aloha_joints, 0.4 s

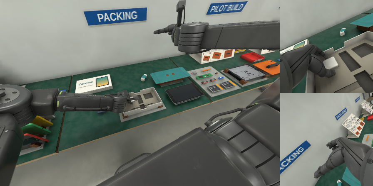R joints -3 114 16 135 -144 67 -5, 518 -337 384, 92 28 -27, 29 -96 -2, 81, tips 13 -10 103, 18 89 104, 3 89 105, -11 90 102, -24 88 86. L joints 92 7 -116 106 32 -60 127, 465 -125 39, 5 -37 -93, -99 8 -8, 29, tips 14 -10 105, 13 -67 106, 5 -37 62, -8 -34 54, -18 -33 50. Torso joints 682. Base. Camera 122 -34 527, 58 -27 -77, -43 -91 0
[1.598, 0.129, -2.022, 1.858, 0.551, -1.051, 2.221, 0.36, 0.014, -0.010, 0.105, 0.013, -0.067, 0.106, 0.005, -0.037, 0.062, -0.008, -0.034, 0.054, -0.018, -0.033, 0.050, -0.057, 1.994, 0.279, 2.350, -2.507, 1.163, -0.084, 1.00, 0.013, -0.010, 0.103, 0.018, 0.089, 0.104, 0.003, 0.089, 0.105, -0.011, 0.090, 0.102, -0.024, 0.088, 0.086, 0.682, 0.000, 0.000, 0.000]

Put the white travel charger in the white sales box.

[1.617, 0.133, -2.011, 1.868, 0.570, -1.058, 2.211, 0.54, 0.008, 0.000, 0.104, 0.013, -0.073, 0.105, 0.005, -0.037, 0.062, -0.008, -0.034, 0.056, -0.017, -0.033, 0.049, -0.059, 1.995, 0.280, 2.348, -2.506, 1.162, -0.083, 1.00, 0.013, -0.010, 0.103, 0.018, 0.089, 0.104, 0.003, 0.089, 0.105, -0.011, 0.090, 0.102, -0.024, 0.088, 0.086, 0.682, 0.000, 0.000, 0.000]
